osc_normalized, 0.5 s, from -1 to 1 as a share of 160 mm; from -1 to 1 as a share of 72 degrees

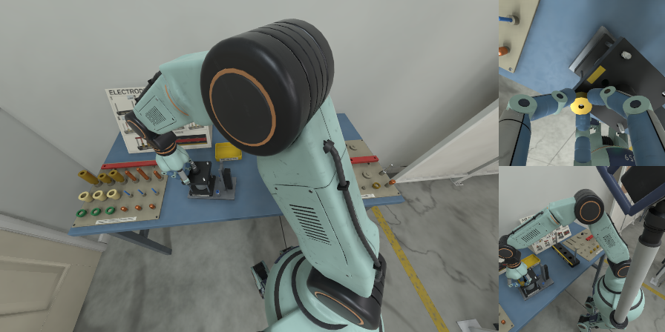R 430 268 1009, 0 0 -100, -30 -95 0, 19, tips 0 -17 145, 13 8 146, -17 11 147. Base. Head -24 54. Camera 40 180 1521, 53 -24 -81, -41 -91 0

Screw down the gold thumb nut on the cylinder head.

[0.000, 0.000, 0.000, 0.000, 0.000, 0.000, 0.50, 0.000, -0.078, 0.018, 0.100, 0.040, 0.021, -0.079, 0.056, 0.017, 0.000, 0.000, 0.000, 0.000, 0.000]
